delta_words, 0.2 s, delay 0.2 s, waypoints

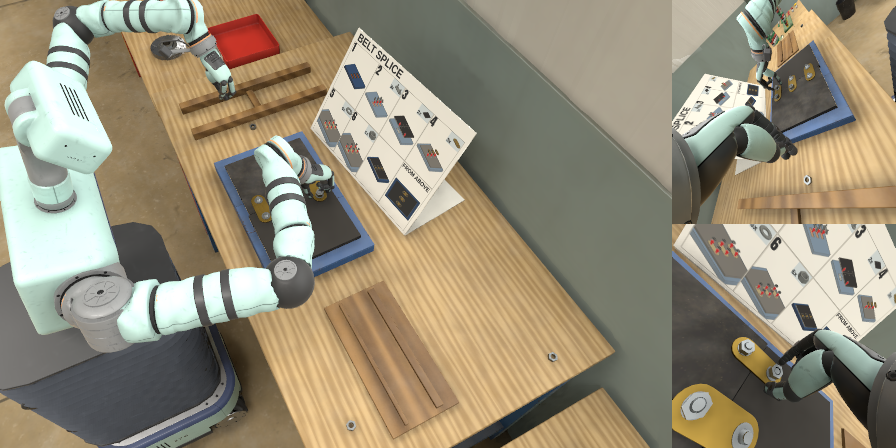R -37 976 741, 0 100 -1, 92 1 39, 19, tips 13 18 104, 13 62 106, 6 37 62. L -276 884 965, -1 100 0, -78 -1 63, 0, tips 11 -47 100, 16 -33 102, 4 -37 103. Base. Camera 1887, 0 83 55, 100 0 0

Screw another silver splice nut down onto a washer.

R ccw 48 open 1t501499500m500500500 L right 0 ccw 1t503497498i500502499m500500499 B500500500
